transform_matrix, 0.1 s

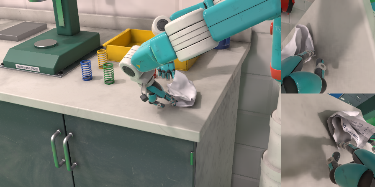R 363 -25 859, 10 -16 -98, -52 83 -19, 0, tips 21 55 58, 17 92 67, 3 27 42, -7 24 39, -14 25 36. L 350 143 854, 35 -5 -94, 67 71 21, 34, tips 21 -55 58, 12 -94 64, 1 -104 64, -6 -25 39, -14 -25 36. Camera 6 912 1324, 39 -80 -45, -91 -42 -4
right matrix: -0.849 -0.519 0.098 0.363 -0.528 0.834 -0.161 -0.025 0.002 -0.188 -0.982 0.859; gripper: 0.000; thumb: 0.021 0.055 0.058; index: 0.017 0.092 0.067; middle: 0.003 0.027 0.042; ring: -0.007 0.024 0.039; little: -0.014 0.025 0.036
left matrix: -0.652 0.674 0.346 0.350 0.706 0.707 -0.047 0.143 -0.277 0.214 -0.937 0.854; gripper: 0.034; thumb: 0.021 -0.055 0.058; index: 0.012 -0.094 0.064; middle: 0.001 -0.104 0.064; ring: -0.006 -0.025 0.039; little: -0.014 -0.025 0.036

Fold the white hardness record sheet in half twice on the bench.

right matrix: -0.849 -0.519 0.098 0.362 -0.529 0.834 -0.161 -0.026 0.002 -0.188 -0.982 0.861; thumb: 0.020 0.054 0.057; index: 0.018 0.093 0.067; ring: -0.006 0.024 0.039; little: -0.014 0.024 0.036
left matrix: -0.643 0.674 0.363 0.350 0.716 0.698 -0.027 0.145 -0.272 0.242 -0.931 0.849; gripper: 0.019; thumb: 0.021 -0.055 0.059; index: 0.026 -0.087 0.070; middle: 0.003 -0.101 0.067
